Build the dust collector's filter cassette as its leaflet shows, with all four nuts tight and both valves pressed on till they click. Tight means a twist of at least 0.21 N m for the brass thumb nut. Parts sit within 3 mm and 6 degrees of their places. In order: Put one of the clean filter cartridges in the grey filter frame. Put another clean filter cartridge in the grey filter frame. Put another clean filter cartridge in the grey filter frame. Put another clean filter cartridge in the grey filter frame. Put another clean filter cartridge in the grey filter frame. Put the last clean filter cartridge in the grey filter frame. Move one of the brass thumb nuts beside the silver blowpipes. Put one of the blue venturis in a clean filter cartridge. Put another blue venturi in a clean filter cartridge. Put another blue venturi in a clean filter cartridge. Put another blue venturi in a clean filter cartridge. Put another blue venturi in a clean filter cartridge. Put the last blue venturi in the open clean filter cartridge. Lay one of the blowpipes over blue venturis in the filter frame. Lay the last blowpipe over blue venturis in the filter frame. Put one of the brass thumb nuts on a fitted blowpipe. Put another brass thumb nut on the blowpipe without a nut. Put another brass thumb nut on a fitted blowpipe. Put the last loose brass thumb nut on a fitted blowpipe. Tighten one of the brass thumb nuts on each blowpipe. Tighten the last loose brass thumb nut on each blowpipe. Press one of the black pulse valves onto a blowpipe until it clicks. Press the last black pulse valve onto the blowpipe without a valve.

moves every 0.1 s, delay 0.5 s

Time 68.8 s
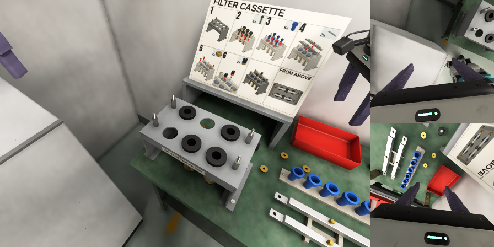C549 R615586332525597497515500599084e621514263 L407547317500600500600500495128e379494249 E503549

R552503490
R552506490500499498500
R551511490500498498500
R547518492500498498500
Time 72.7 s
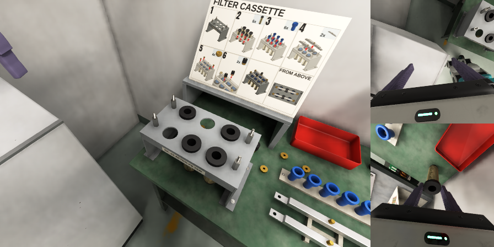C549 R679613320533595498505500600058e631532253 L407547317500600500600500495128e379494250 E503549

R454468503499486500500
R451471503499486501500
R449475504500486501500
R447477504500486501500e498489501
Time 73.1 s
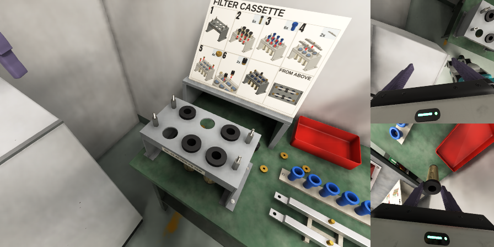C549 R672596321533594503492500600058e633528246 L407547317500600500600500495128e379494250 E503549

R446479504499486501500
R446480504499486500500
R446482504500486500500
R445483504500486501500
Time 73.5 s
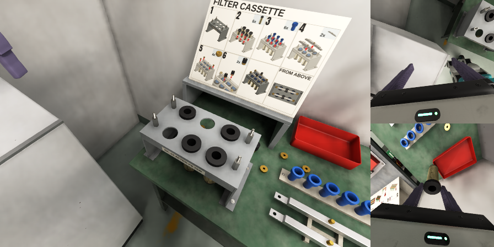C549 R653581322532594510470500596058e634526241 L407547317500600500600500495128e379494250 E503549

R445484503499486501500e491484514
R444485503499486501500e489482516
R444485504500486501500e487482517
R444486504500486500500e485482519
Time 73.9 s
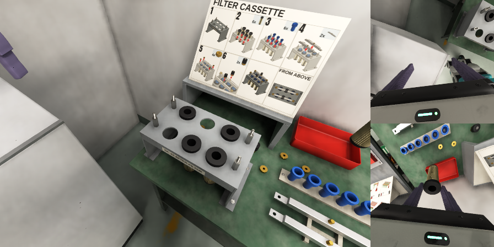C549 R631572324529594516451500587058e633522242 L407547317500600500600500495128e379494250 E503549

R445487503500486500500e483482520
R444487503500486501500e482482520
R444488503500486501500e479483521
R444489503500486501500e476483522
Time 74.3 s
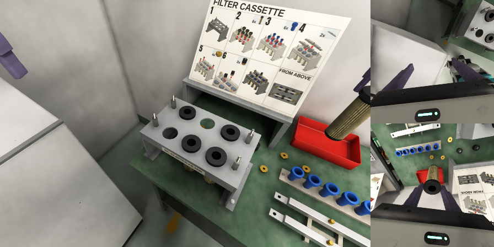C549 R607565325525594521434500575058e629515248 L407547317500600500600500495128e379494250 E503549

R444489503500486500500e475484522
R444488504500486500500e472485522
R444489504500486501500e470485520
R444490503500486501500
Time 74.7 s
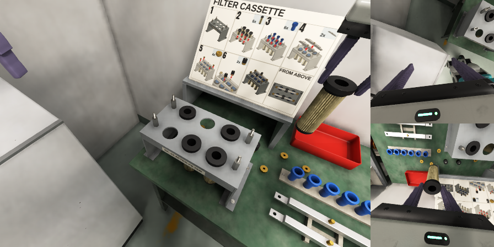C549 R582559326520594526420500559058e622507257 L407547317500600500600500495128e379494250 E503549

R444490503501486501500
R444491503501486500500
R444492503500486500500
R443494502500486501500e462493515
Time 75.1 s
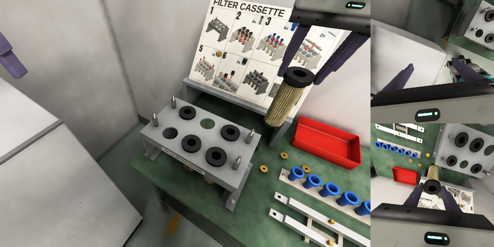C549 R558554328514595529409501541058e610500267 L407547317500600500600500495128e379494250 E503549

R443496502500486501500e461494513
R443497503501486500500e460497513
R444502503501486500500e460502513
R446508502501486501500e462505512
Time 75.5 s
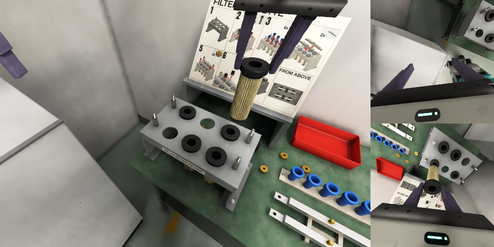C549 R533550329507595532402500521058e595495276 L407547317500600500600500495128e379494250 E503549

R456518502500487501500e472510511
R470526502500489501500
R486527501
R497521500
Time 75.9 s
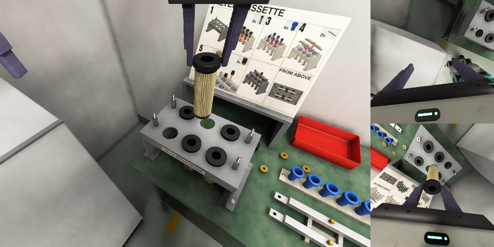C549 R508548330501595532400501500058e577493282 L407547317500600500600500495128e379494250 E503549

R500510500
R501503500500500500500
hold
hold
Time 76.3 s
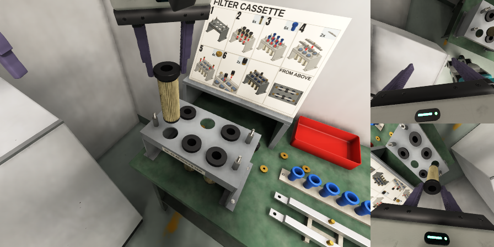C549 R489555331494595531402500481058e564497287 L407547317500600500600500495128e379494250 E503549

R501510499
R501520499
R501525499
R500525499
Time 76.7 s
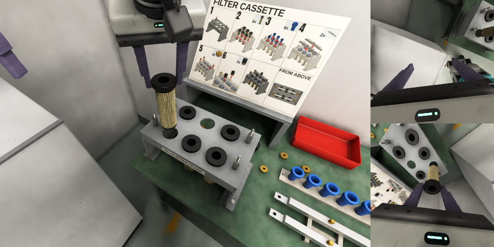C549 R488561331493595531402500480058e564499289 L407547317500600500600500495128e379494250 E503549

R501529499
R500533500
R500540500e498513506
R500545499
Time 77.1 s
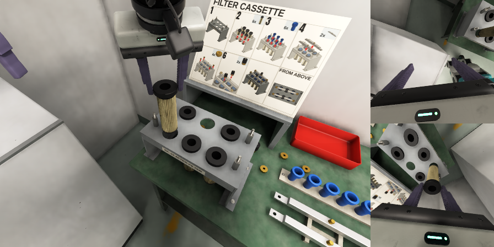C549 R488567331493595532402500480058e565501290 L407547317500600500600500495128e379494249 E503549

R500547500
R500546500
R500538499
R500529499500500500515
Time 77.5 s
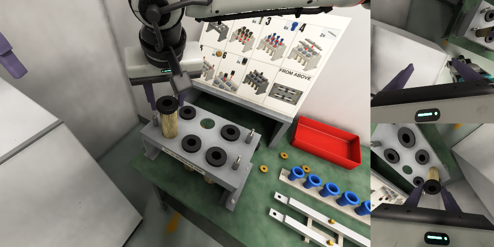C549 R488581331493595532402500480058e565506292 L407547317500600500600500495128e379494250 E503549

R500517500500500500512
R500507500
hold
hold
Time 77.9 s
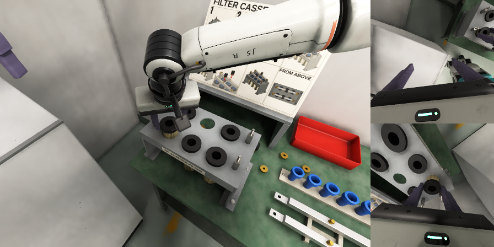C549 R488601331493595531402500480058e564514295 L407547317500600500600500495128e379494249 E503549

hold
hold
hold
R500490500
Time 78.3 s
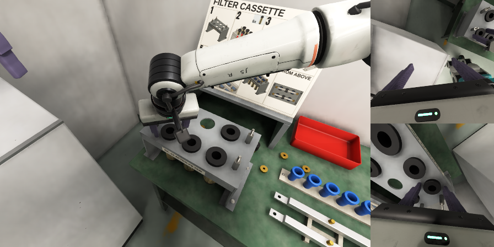C549 R488607331493595532402500480073e562518297 L407547317500600500600500495128e379494250 E503549

R500479500
R500469500
R500466500
R500470500
R500476500
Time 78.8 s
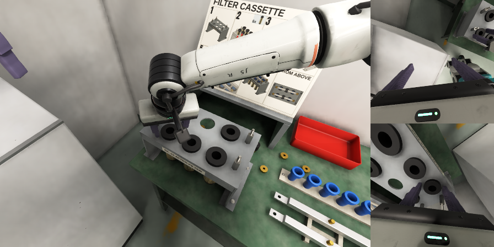C549 R488607330493595531402500479070e562518297 L407547317500600500600500495128e379494250 E503549

R500486501
hold
hold
hold
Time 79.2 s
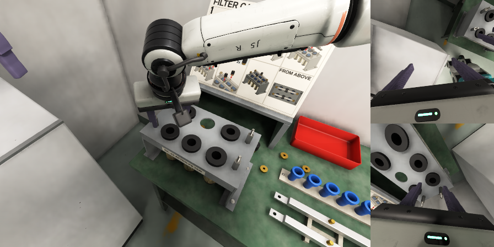C549 R488594331493595532402500479070e564513295 L407547317500600500600500495128e379494250 E503549

hold
hold
B500500495
B500500486
B500500475
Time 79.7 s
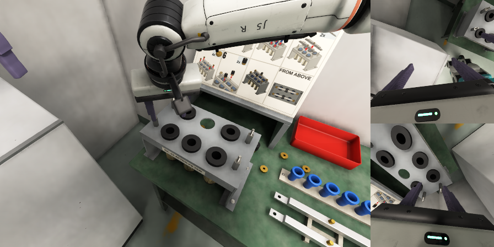C549 R488589331493595532402500480070e565510294 L407547317500600500600500495128e379494250 E503549

R501500500 L501499501 B500500466
B500500457
L501500500 B500500448
R501500500 B500500440
L501500501 B500500434
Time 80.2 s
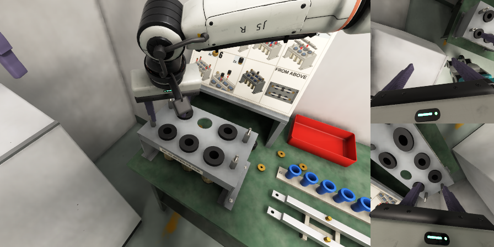C549 R488589331493595532402500480070e564510295 L407547318500600500600500495128e379494248 E503549

B500500430
B500500426
B500500422
B500500420
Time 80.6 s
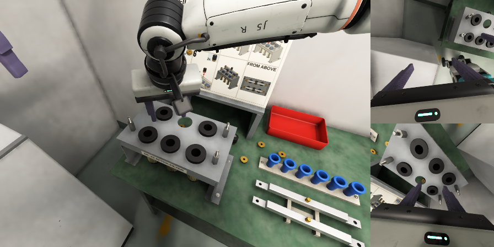C549 R488589331493595532402500480070e563510295 L408547318500600500600500495128e379494247 E503549

R501500500 B500500421
B500500422
B500500425
B500500429
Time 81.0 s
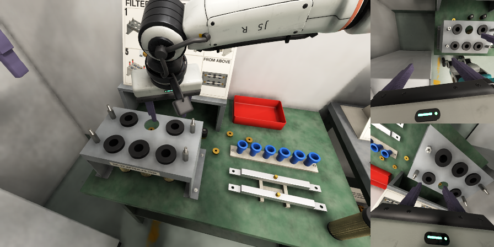C549 R489589331493595532402500480070e563510296 L408547318500600500600500495128e378494246 E503549

B500500434
B500500439
R499499500 B500500446
B500500455
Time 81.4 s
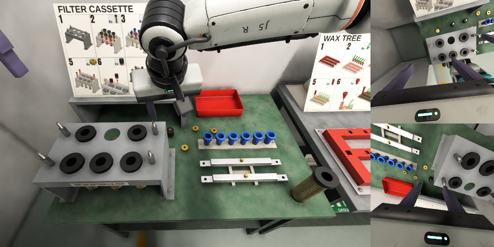C549 R489589331493595531402500480070e563510296 L408547318500600500600500495128e378494246 E503549

L499500499 B500500464
B500500474
R499500500 B500500484
R498501500 L499501499
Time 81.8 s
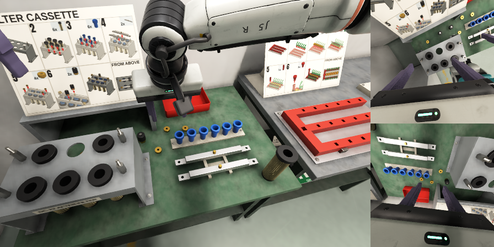C549 R489589331493595531402500479070e564510295 L408547318500600500600500495128e379494247 E503549

hold
hold
hold
R501500500
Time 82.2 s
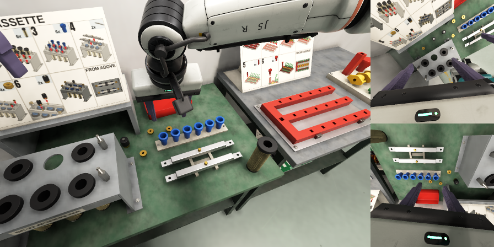C549 R488589331493595531402500479070e565510294 L407547318500600500600500495128e379494249 E503549

hold
hold
R516501498499501500500
R533501497498501499514
